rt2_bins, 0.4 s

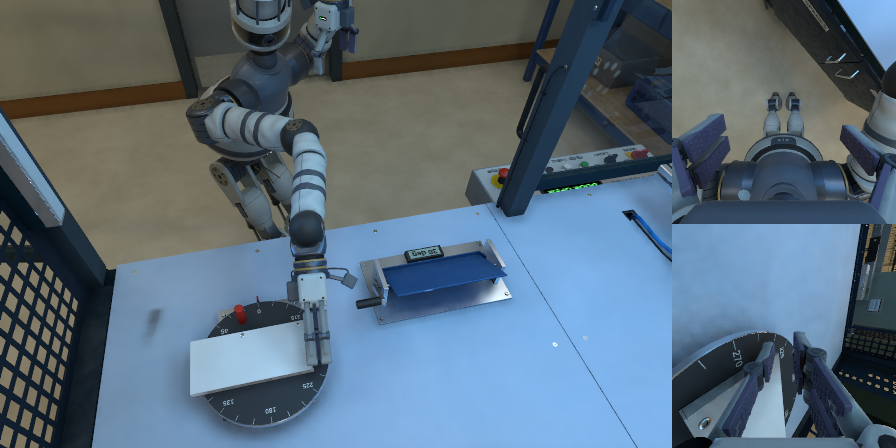R 610 -565 82, 51 -61 -60, 38 -47 80, 21. L 282 -2 307, 0 0 -100, 0 -100 0, 120. Camera 834 -853 850, -36 56 -75, 84 54 0

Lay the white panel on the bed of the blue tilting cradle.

0 121 103 125 128 128 107 210 128 128 128 128 128 128 0
